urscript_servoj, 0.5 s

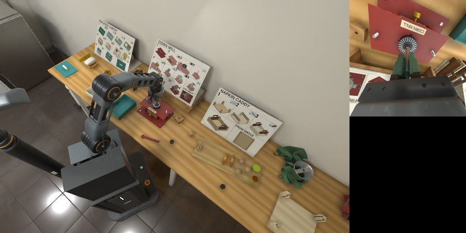R joints 66 25 102 0 53 -33, 246 -418 154, 1 0 -100, 54 84 0, 11. Torso joints 530. Base. Camera -450 -164 1121, 45 -27 -85, -43 -90 5
servoj([1.1547, 0.4331, 1.7734, 0.0068, 0.9288, -0.5825])
rq_move(224)
set_torso([0.530])
set_base([0.000, 0.000, 0.0000])

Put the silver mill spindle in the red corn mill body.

servoj([1.1541, 0.4326, 1.7777, 0.0019, 0.9169, -0.5790])
rq_move(145)
set_base([0.000, 0.000, 0.0002])
